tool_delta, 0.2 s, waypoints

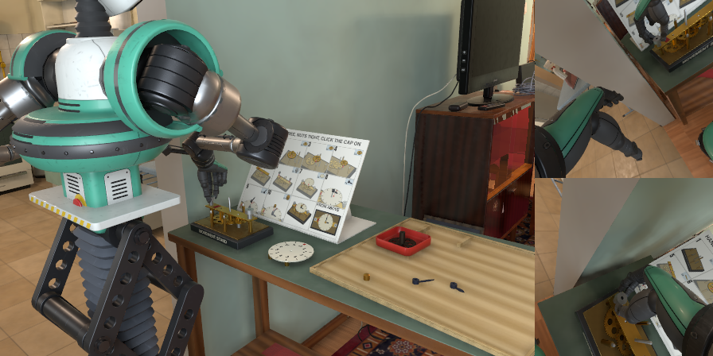R -197 471 1388, 1 100 0, 21 -1 98, 20, tips 14 29 124, 24 65 125, 6 63 125, -10 41 57, -22 41 51. L -455 449 1377, 0 100 0, -68 0 -73, 96, tips 15 12 123, 21 -106 124, 4 -106 125, -13 -107 122, -28 -104 102. Base. Camera 1390, -1 29 96, 100 5 0

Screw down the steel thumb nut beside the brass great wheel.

R499499500500499475509t500495500i500506500m500506500r500500501l501500501 L500500500 B500500500
